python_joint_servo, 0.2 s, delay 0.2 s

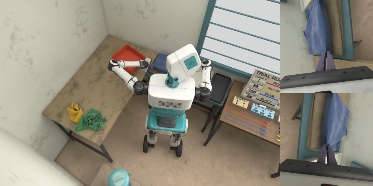R joints 84 11 -113 112 37 -89 39, 469 -30 887, 65 -9 -75, 71 -26 65, 7. L joints 92 55 -122 109 -134 27 -30, 549 190 886, 56 -35 -75, -72 26 -65, 7. Torso joints 406. Base. Camera -807 54 2596, 51 11 -85, 14 -99 -4
right.servo_j([1.463, 0.188, -1.976, 1.953, 0.650, -1.559, 0.687])
right.gripper.move(0.007)
left.servo_j([1.614, 0.960, -2.131, 1.900, -2.345, 0.471, -0.527])
left.gripper.move(0.007)
torso.move(0.406)
base.move(0.000, 0.000, 0.000)

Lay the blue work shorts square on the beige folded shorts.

right.servo_j([1.438, 0.197, -1.960, 1.942, 0.683, -1.522, 0.670])
right.gripper.move(0.004)
left.servo_j([1.623, 0.943, -2.152, 1.882, -2.226, 0.488, -0.611])
left.gripper.move(0.004)
torso.move(0.401)
